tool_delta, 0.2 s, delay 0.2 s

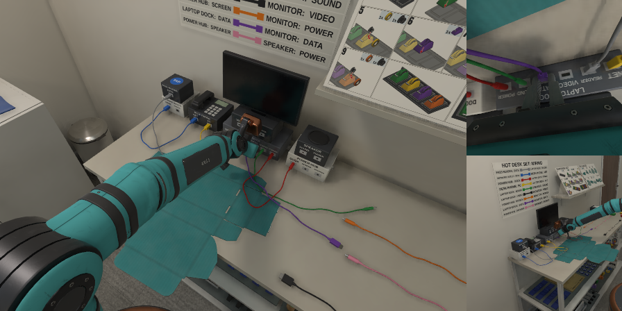R 86 696 697, 42 65 64, -84 0 55, 15. Camera 1555, 2 73 68, 100 -3 0

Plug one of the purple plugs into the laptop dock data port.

R499500500500499500515
